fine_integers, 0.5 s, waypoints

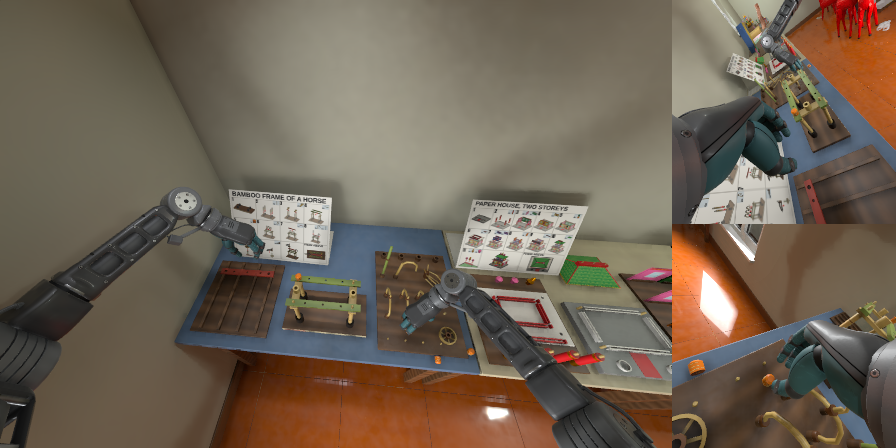R 485 -231 65, -1 0 -100, -50 87 1, 29, tips 15 25 124, 24 69 125, 6 68 125, -10 40 66. L 579 307 282, 0 1 -100, -10 100 1, 36, tips 15 -21 125, 24 -72 125, 6 -72 125, -10 -40 66. Base. Camera 237 7 855, 64 6 -76, 9 -100 0
48461,-23093,6543,8075,-30239,-128,2865,1513,2465,12410,2385,6853,12536,574,6808,12532,-999,3999,6587,57895,30657,28171,1498,-31364,-91,3620,1490,-2122,12467,2397,-7246,12531,619,-7238,12526,-964,-3989,6584,0,0,0

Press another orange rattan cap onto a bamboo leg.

48462,-23024,4839,8077,-30271,-83,2880,1490,2407,12406,2388,6932,12539,572,6812,12529,-999,3999,6596,57904,30653,28212,1498,-31365,-80,3611,1504,-2116,12466,2396,-7251,12529,617,-7205,12522,-966,-4002,6528,0,-4,0
